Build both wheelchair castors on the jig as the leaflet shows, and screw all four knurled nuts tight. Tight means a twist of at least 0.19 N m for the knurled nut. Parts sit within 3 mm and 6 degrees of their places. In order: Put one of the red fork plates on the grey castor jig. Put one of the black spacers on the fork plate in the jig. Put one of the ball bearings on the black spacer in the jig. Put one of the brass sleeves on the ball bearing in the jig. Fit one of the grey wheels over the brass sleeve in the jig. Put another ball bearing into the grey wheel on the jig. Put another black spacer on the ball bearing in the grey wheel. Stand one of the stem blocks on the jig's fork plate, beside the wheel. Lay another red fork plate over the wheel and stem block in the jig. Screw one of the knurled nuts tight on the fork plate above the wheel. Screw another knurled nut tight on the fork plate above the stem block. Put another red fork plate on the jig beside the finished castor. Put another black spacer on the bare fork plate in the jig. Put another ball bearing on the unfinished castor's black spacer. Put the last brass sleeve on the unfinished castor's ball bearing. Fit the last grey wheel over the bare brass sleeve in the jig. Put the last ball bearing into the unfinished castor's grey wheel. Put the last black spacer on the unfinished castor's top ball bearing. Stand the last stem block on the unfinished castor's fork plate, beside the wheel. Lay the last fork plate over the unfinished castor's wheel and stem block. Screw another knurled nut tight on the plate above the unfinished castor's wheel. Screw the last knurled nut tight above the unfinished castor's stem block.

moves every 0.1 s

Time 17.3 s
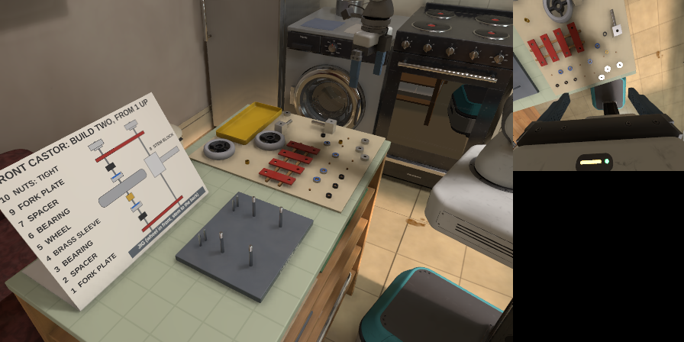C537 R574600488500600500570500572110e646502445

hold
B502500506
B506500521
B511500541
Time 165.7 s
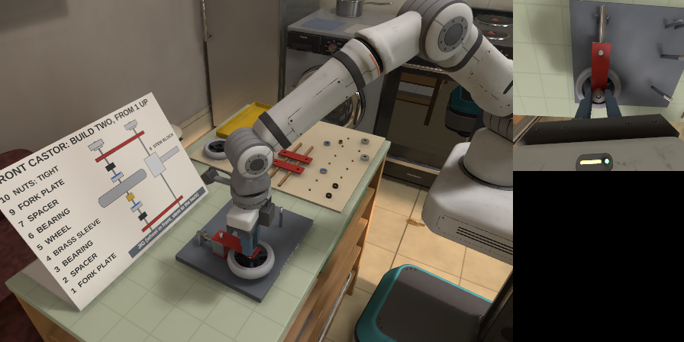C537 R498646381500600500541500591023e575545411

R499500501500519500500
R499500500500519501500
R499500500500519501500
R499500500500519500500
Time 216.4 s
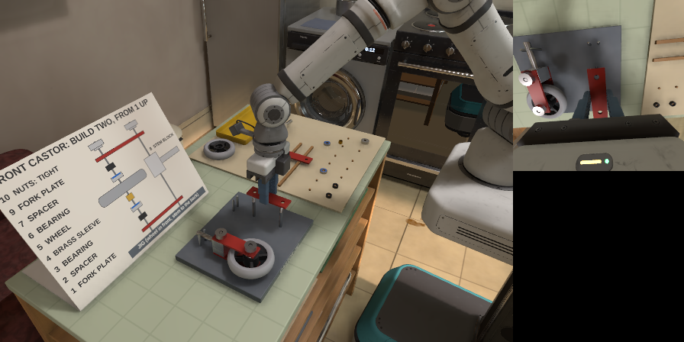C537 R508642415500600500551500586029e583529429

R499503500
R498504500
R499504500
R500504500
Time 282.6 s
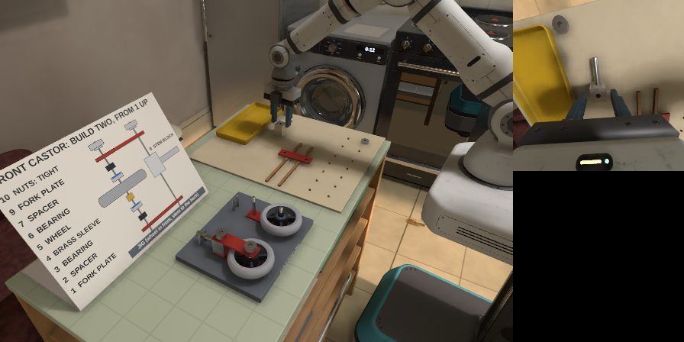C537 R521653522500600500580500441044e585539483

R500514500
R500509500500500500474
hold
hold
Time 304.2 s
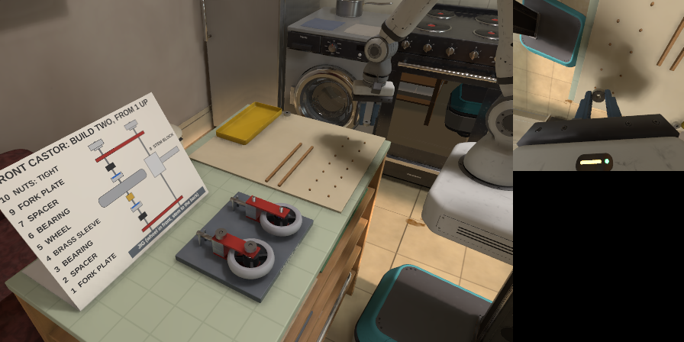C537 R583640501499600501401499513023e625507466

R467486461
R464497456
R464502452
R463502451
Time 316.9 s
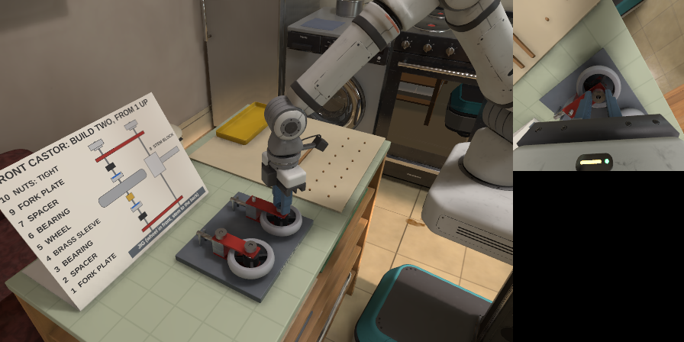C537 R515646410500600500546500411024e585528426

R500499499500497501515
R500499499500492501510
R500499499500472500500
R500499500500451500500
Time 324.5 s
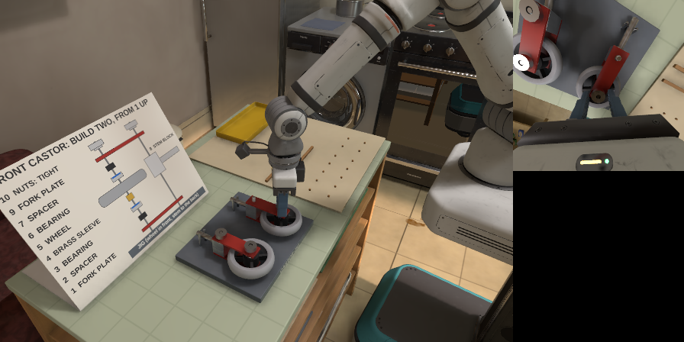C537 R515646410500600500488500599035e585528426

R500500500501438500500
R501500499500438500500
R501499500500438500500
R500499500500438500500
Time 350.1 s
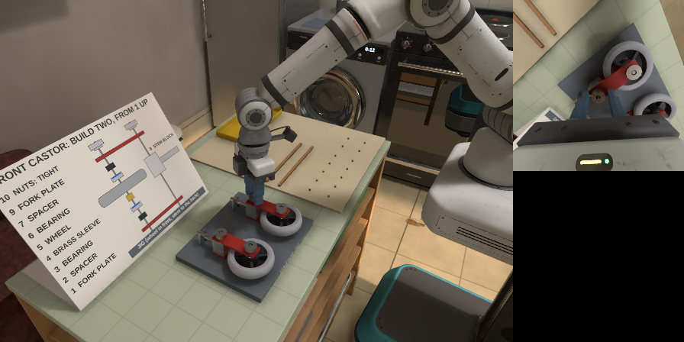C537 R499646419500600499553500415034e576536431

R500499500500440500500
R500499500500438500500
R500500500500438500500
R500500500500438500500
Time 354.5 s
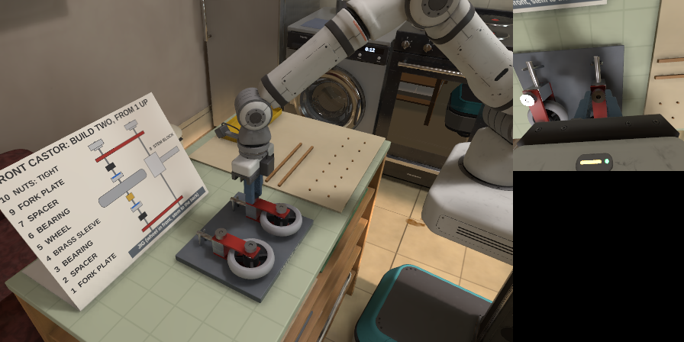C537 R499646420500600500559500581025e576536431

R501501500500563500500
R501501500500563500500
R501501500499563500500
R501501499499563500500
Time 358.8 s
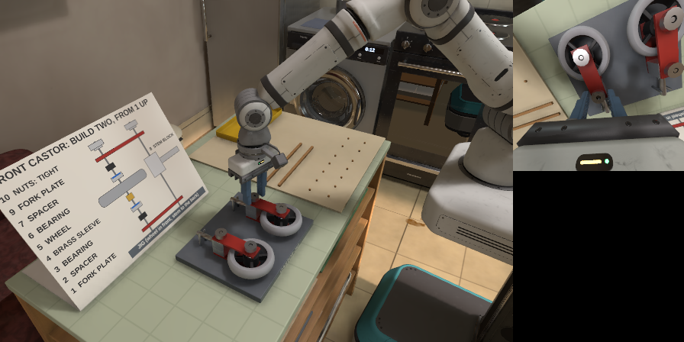C537 R499646419500600500435500424035e576536431

R500500500500441501479
R500500499500461501500
R500500500500486500500
R500500500500519500500
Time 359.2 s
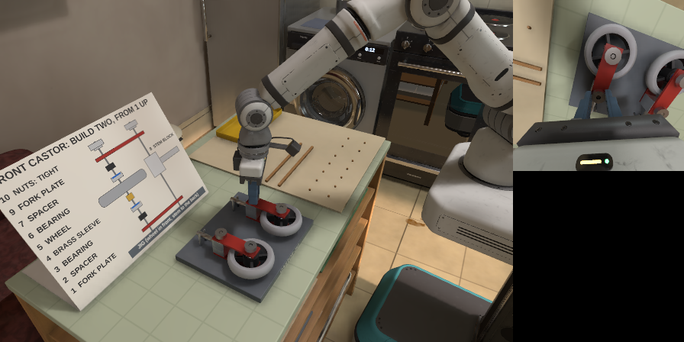C537 R499646420500600500486500401024e576536431

R500500500499546500500
R500500500499560500500
R500500500500563500500
R500501500500563500500
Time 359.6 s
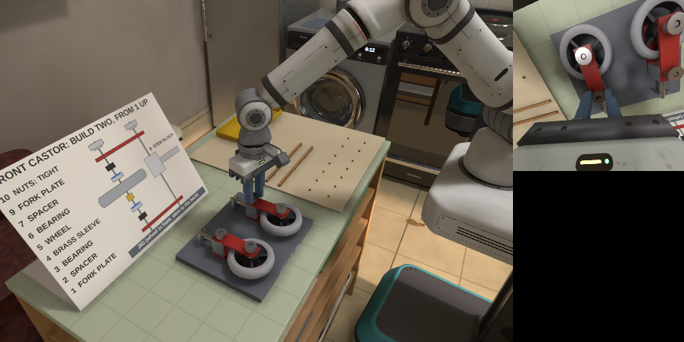C537 R499646420499600499424499436023e576536431

R500501501500563500500
R500500501500563499500
R501500501500563499500
R501500501500563500500
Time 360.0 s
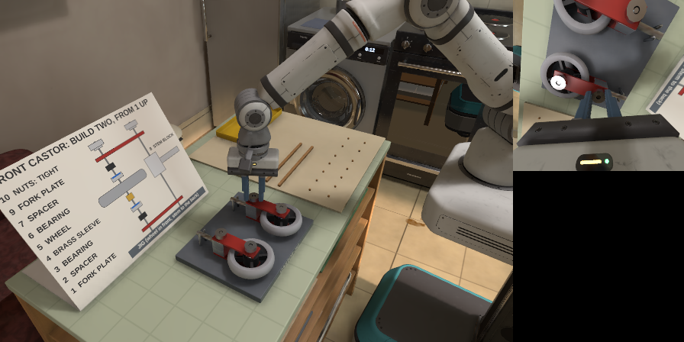C537 R499646420500600500402500519023e576536431

R501500500500563500500
R501500500500563500500
R501500500500563499500
R501500500500563499500
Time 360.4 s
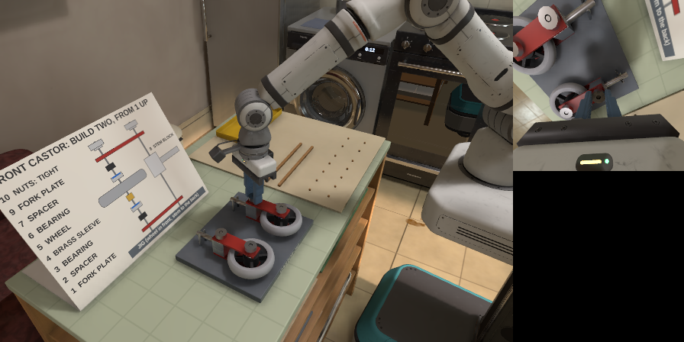C537 R499646420499600500452500588023e576536431

R501500500500563500500
R501500500500563500500
R501501499499563500500
R501501499499563500500
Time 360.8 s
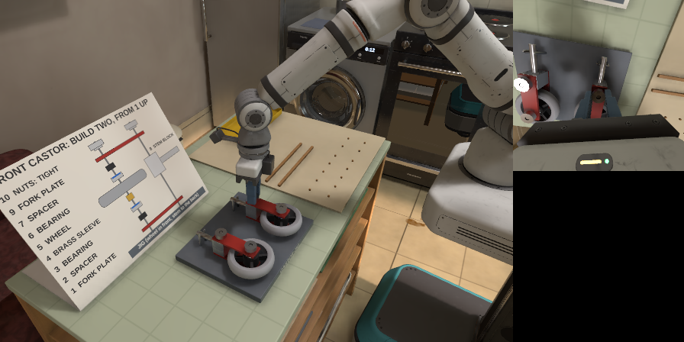C537 R499646420500600500538500593023e576536431

R501501499499563499500
R501501499499563500500
R501501499499563500500
R501501499500563500500
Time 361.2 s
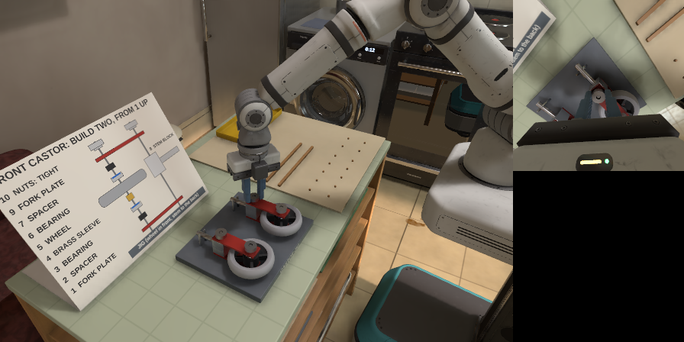C537 R499646420500600500596500529023e576536431

R501501499500563500500
R501500499499563500500
R501500499499563500500
R501500499499563500500
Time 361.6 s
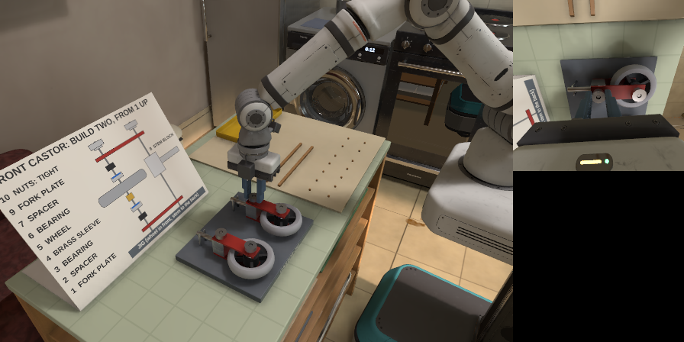C537 R499646420500600500583500444023e576536431

R501500500500559499500
R501500500500538499500
R501500500500516500500
hold
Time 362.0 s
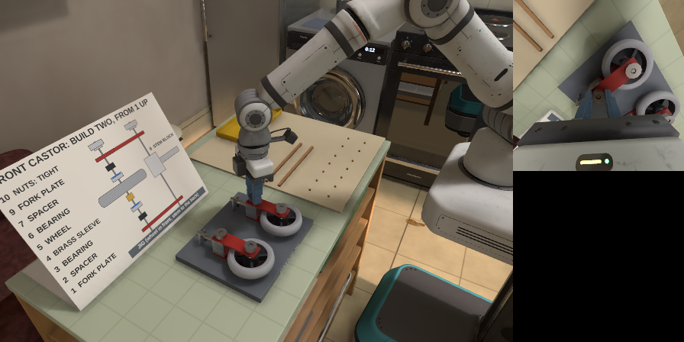C537 R499646420500600500540500409023e576536431

hold
R501500500499497500514
R501500500499492500511
R501500500500472500500
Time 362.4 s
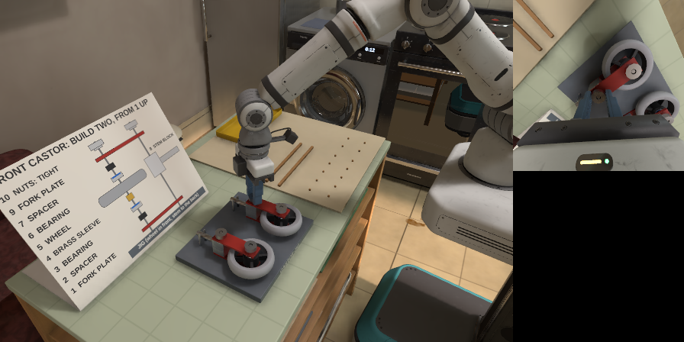C537 R500646420500600499544499410030e576536431

R500500500500452500500
R500499500500440500500
R500499500500438500500
R499499500500438500500
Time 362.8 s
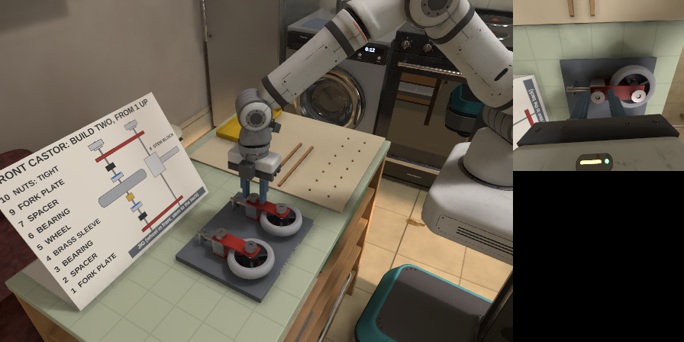C537 R500646420500600499593500465034e576536431

R499500500500438500500
R499500500500438500500
R500500500500438500500
R500499499500438500500
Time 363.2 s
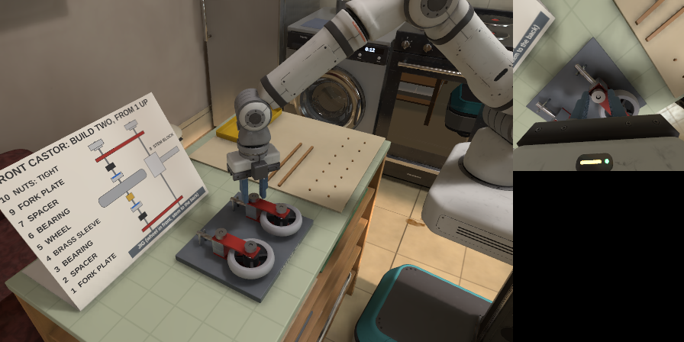C537 R499646420500600500587500549034e576536431

R501500499500438500500
R501500500500438501500
R501500501500438500500
R500499501500438500500
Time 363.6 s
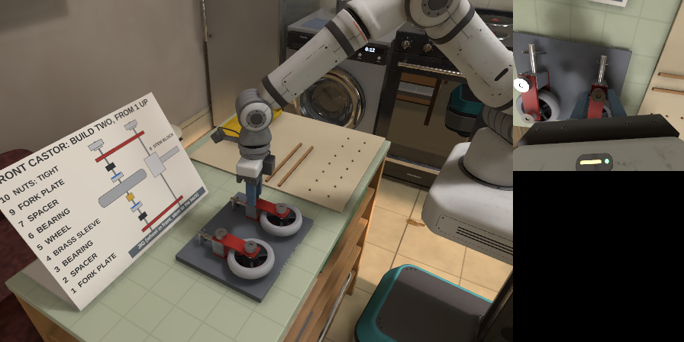C537 R500646420500600500519500598034e576536431

R499499500500438500500
R500500499500438500500
R500500499500438500500
R500500500500438500500
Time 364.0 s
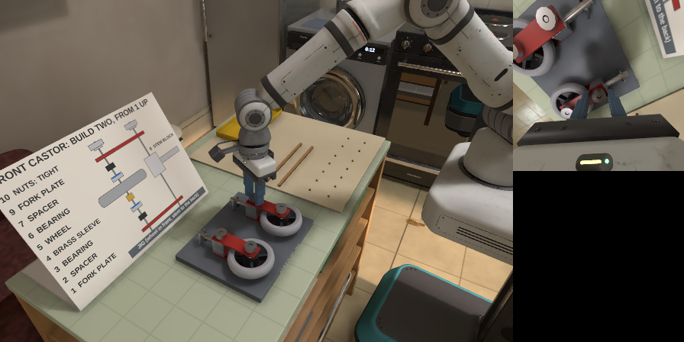C537 R499646420500600500437500577034e576536431

R500500501500438501500
R500500500500438501500
R500499499500437500500
R500499500500437500500
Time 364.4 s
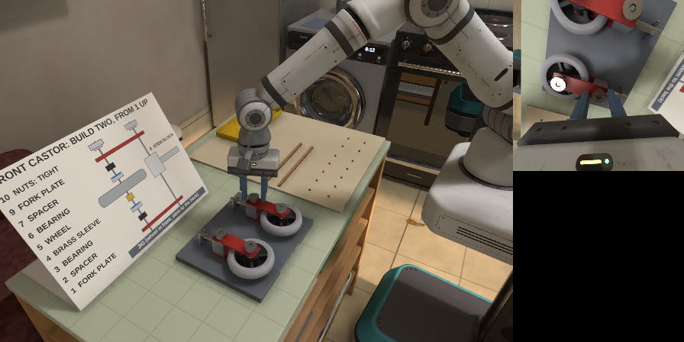C537 R499646420500600500400500501034e576536431

R500500500500438500500
R500500500500438501500
R500500500500438501500
R501499500500438500500
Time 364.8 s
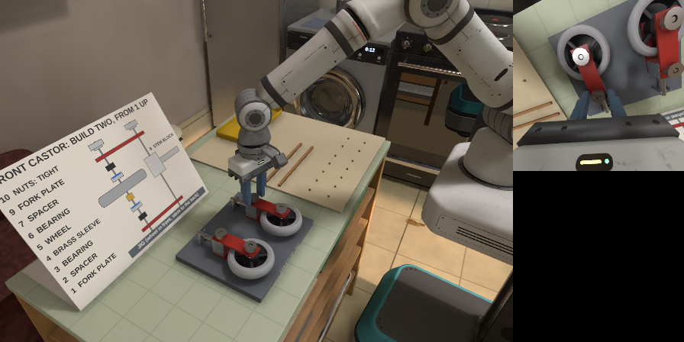C537 R499646419499600499436499423034e576536431

R501499500500442500479
R500500500500460500500
R500500501500485500500
R500500501500519500500
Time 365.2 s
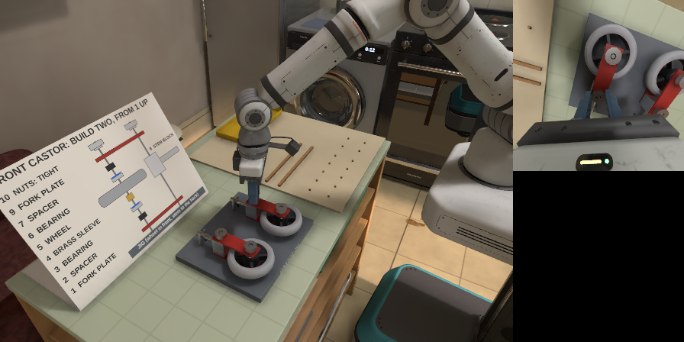C537 R499646420500600499487499401025e576536431

R500500500500546500500
R500500500500560500500
R499500501500563500500
R500500501500563500500
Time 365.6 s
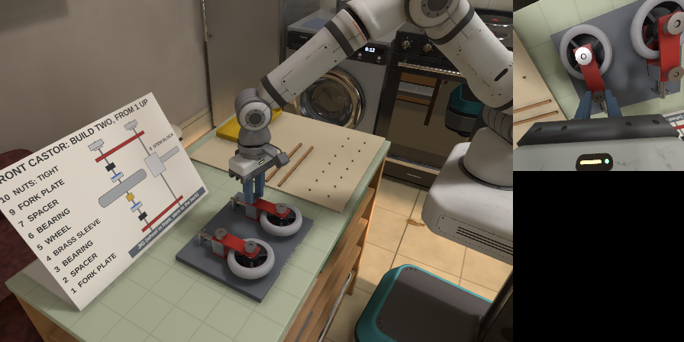C537 R499646420500600499424499436024e576536431

R500500501500563500500
R500500501500563500500
R500500501500563500500
R500500501500563500500
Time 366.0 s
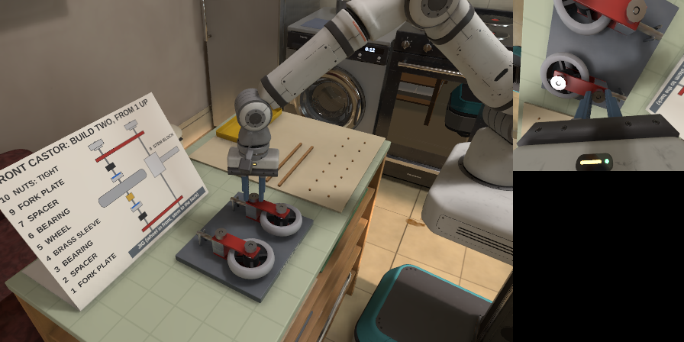C537 R499646420499600500402499519024e576536431

R500500500500563500500
R501501500500563499500
R501501501500563499500
R501501501500563499500
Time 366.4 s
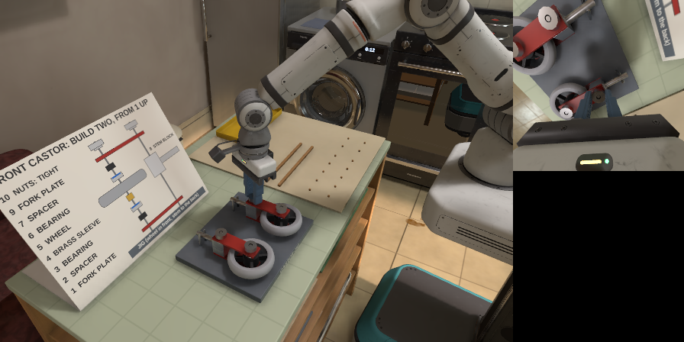C537 R499646420499600500452499588024e576536431

R501501501500563499500
R501500500500563500500
R501500500499563500500
R501500500499563500500
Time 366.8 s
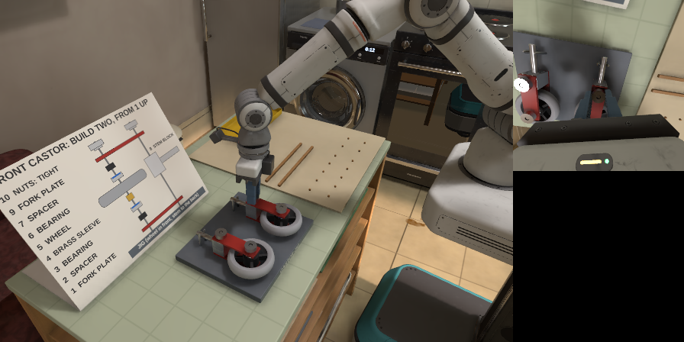C537 R499646420500600500538500593024e576536431

R501500500499563499500
R501500499499563499500
R501499499500563500500
R500499499500563500500
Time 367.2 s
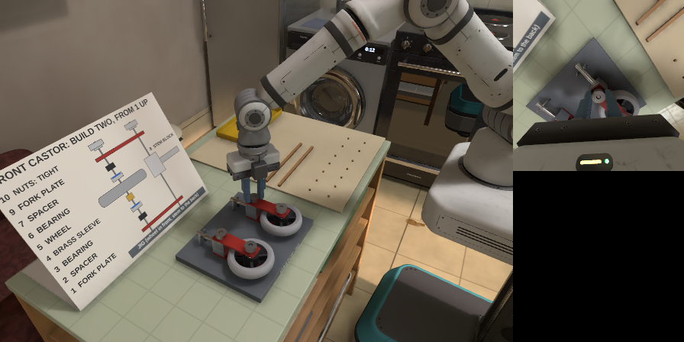C537 R499646420500600500596500529024e576536431

R500499499500563500500
R500499499499563500500
R500499499500563500500
R500499499500563500500
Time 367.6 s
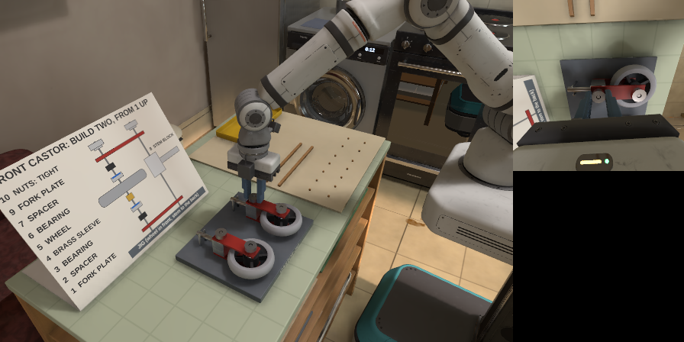C537 R499646420500600500583500444024e576536431

R500500499500559500500
R499500499500538500500
R499500499500516500500
hold
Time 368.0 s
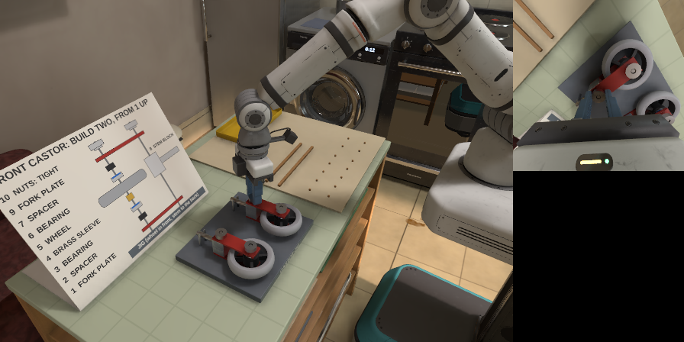C537 R499646420500600500540500409024e576536431

hold
R500500500500500500500
hold
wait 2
R500500500500497500514
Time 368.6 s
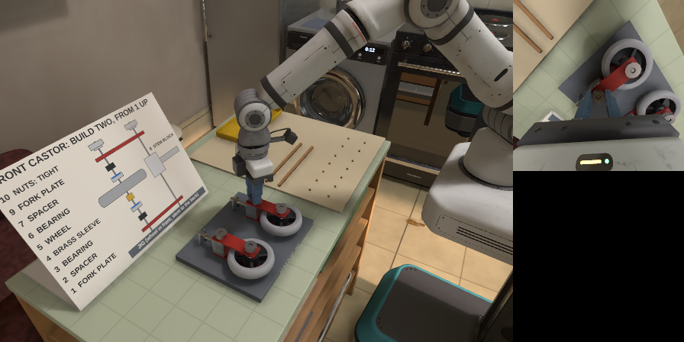C537 R499646420501600500540500408024e576536431

R500500500499492501511
R500500500499472501500
R500500500500452500500
R500500500500440500500
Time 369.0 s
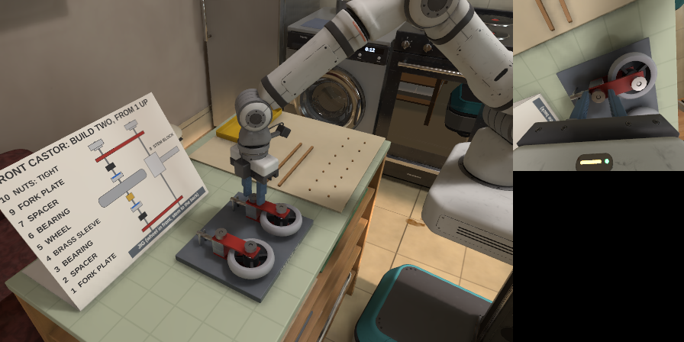C537 R499646420500600500577500436035e576536431

R500500499500438500500
R500500500500438500500
R500500499500438500500
R500500500500438500500
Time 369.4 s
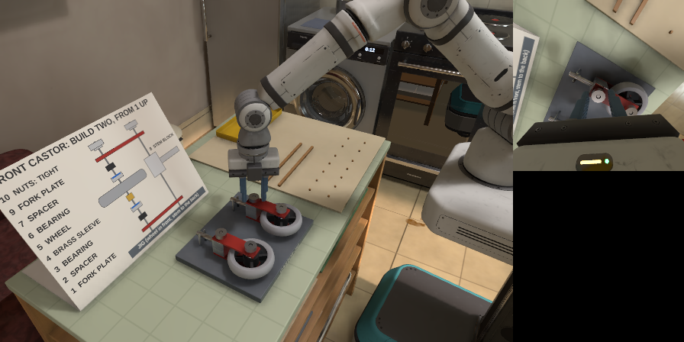C537 R499647419501600500598500518035e576536431

R500499500500438500500
R500499500500438500500
R500499500500438500500
R501500500500438500500
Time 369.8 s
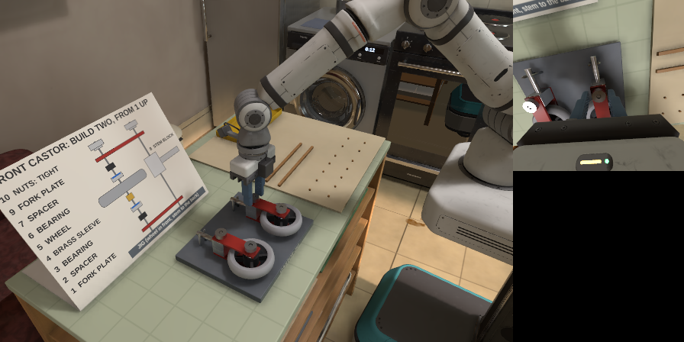C537 R499646420500600500549500587035e576536431

R501500500500438500500
R500500500500438500500
R500500501500438500500
R500500501500438500500
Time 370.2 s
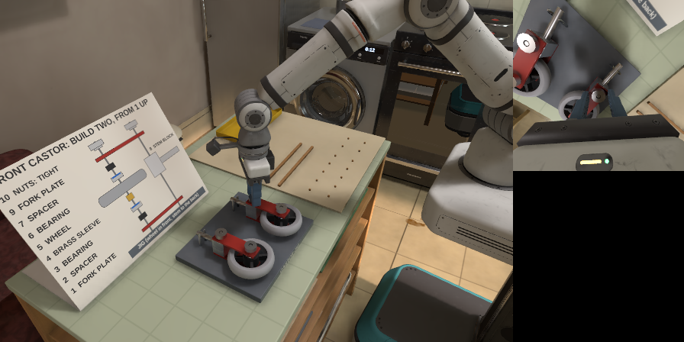C537 R499647420500600500465500594035e576536431

R500499500500438501500
R500499500500438501500
R500500500500438500500
R500500500500438500500
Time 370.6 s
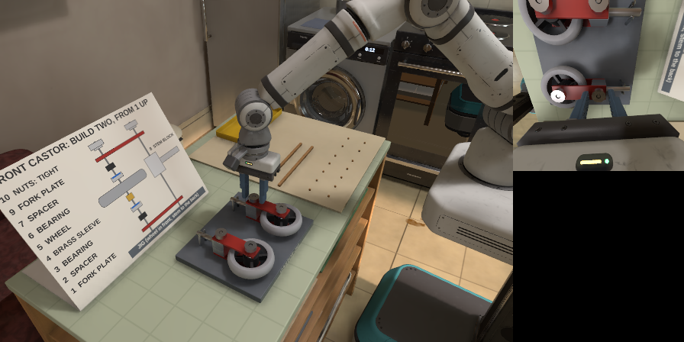C537 R499646420500600500406500533035e576536431

R500500499500438500500
R501500499500438500500
R500500499500437500500
R500500500500437501500
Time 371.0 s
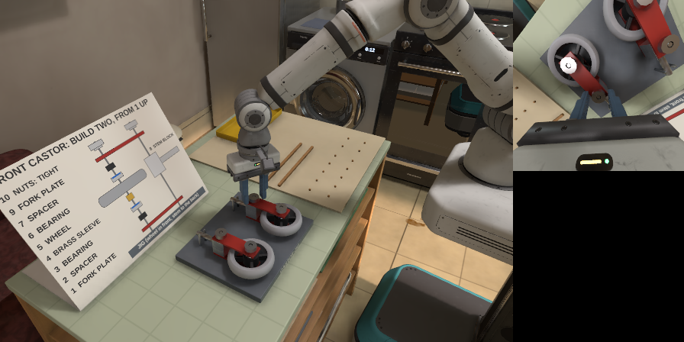C537 R499646419500600499414500448035e576536431

R500500500500438501500
R500500500500438500500
R500500500500442500479
R500501500500460500500
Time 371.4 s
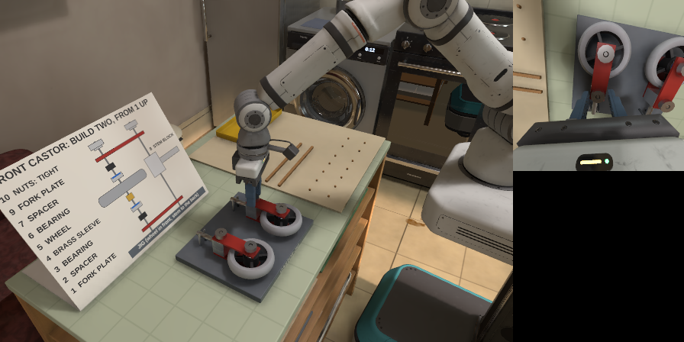C537 R499647419500600499480499402035e576536431

R501500500500481501500
hold
R500500499500499500500
hold
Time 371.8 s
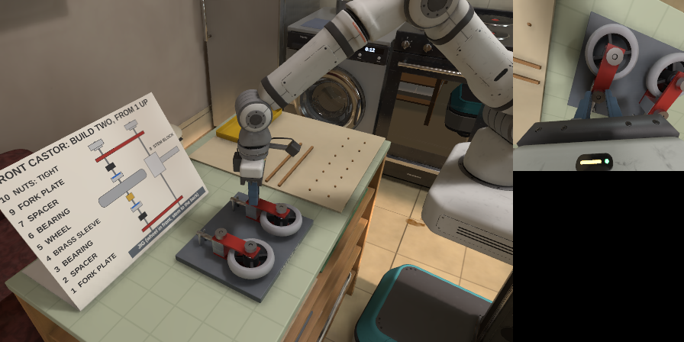C537 R499647420500600499490499401025e576536431

hold
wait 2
R500499499500525500500
R500499499500549500500
R500499499500561500500
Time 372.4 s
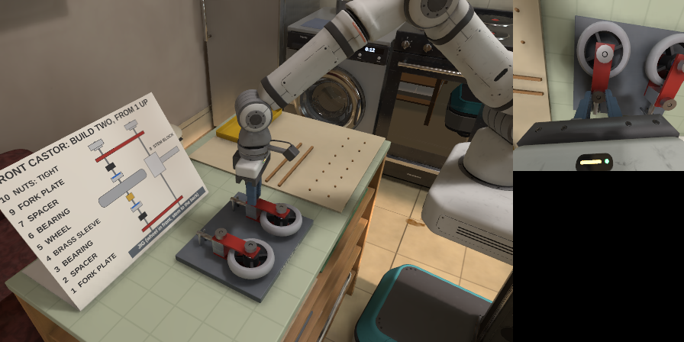C537 R499647420500600500459499409025e576536431

R500499500500562500500
R500499500500562500500
R500499500500561500500
R500499500500561500500
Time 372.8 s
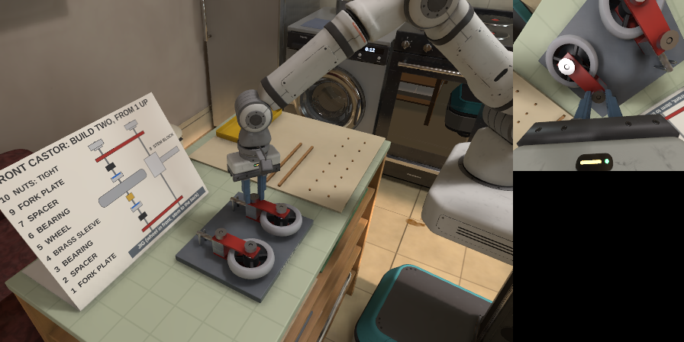C537 R499647420499600500404499472025e576536431

R500499500500562500500
R501499500499562500500
R501499500499561500500
R501499500500561500500
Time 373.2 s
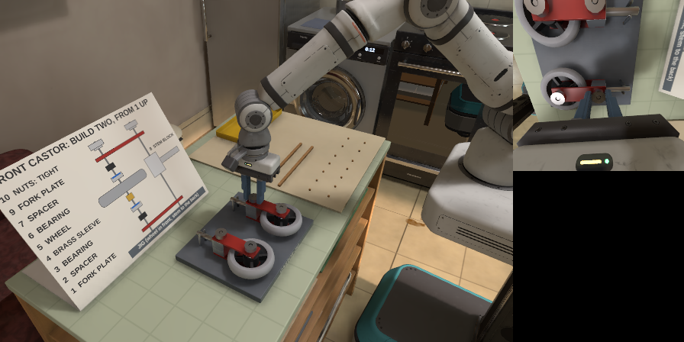C537 R499647420499600500417499555025e576536431

R501499500500562499500
R501499500500562499500
R502499500500561500500
R502499500499561500500
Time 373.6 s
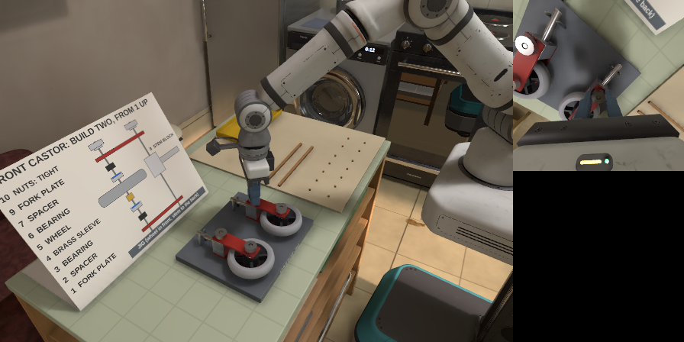C537 R499647420500600501488499599025e576536431

R502499500499562500500
R502499500499562499500
R502500500499559499500
R501499499499545500500
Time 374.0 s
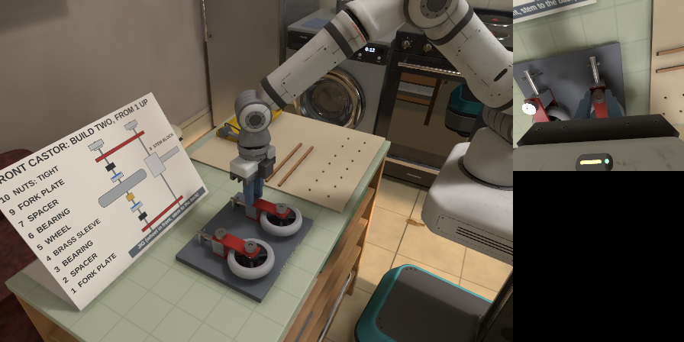C537 R499647420500600500567500574025e576536431

R501499499499530500500
R501499499499521500500
R501499499499518500500
R501499499500514500500
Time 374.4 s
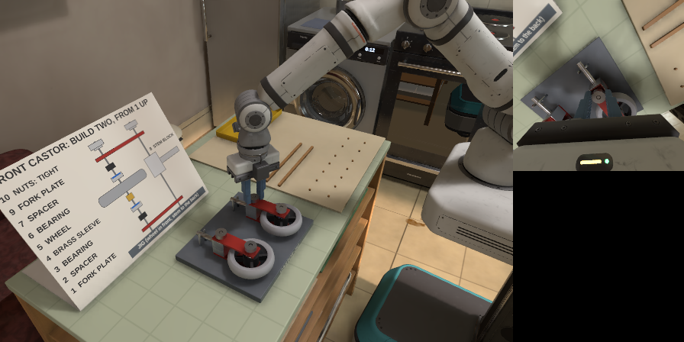C537 R499647420500600500589500547025e576536431

R501499499500510500500
R500499499500508500500
R500499499499507500500
R500499500499507500500
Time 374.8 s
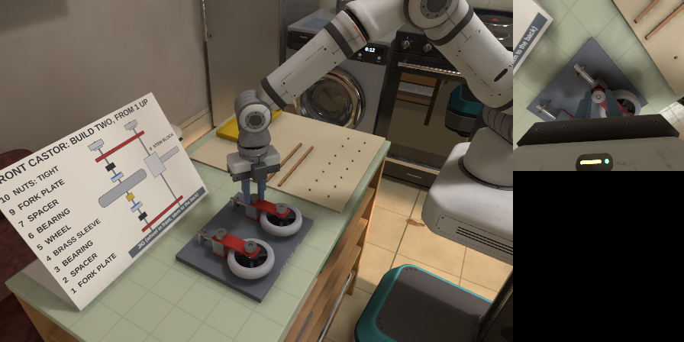C537 R499647419500600500593500536025e576536431

R500499500500507500500
R500499500500507500500
R500499500500506500500
R500499500500506500500
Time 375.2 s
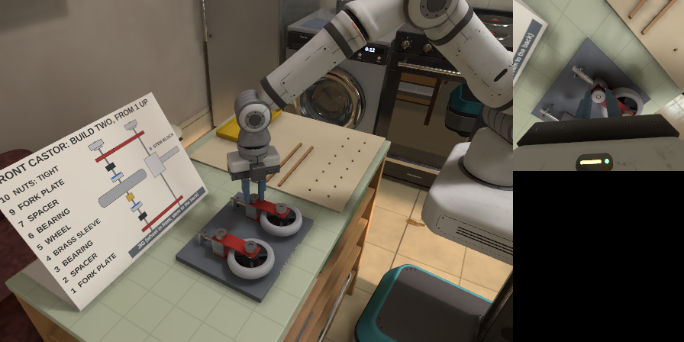C537 R499647419501600500596500527024e576536431

R500499500500507500500
R500499500500507500500
R500499500500508500500
R501499500500511500500
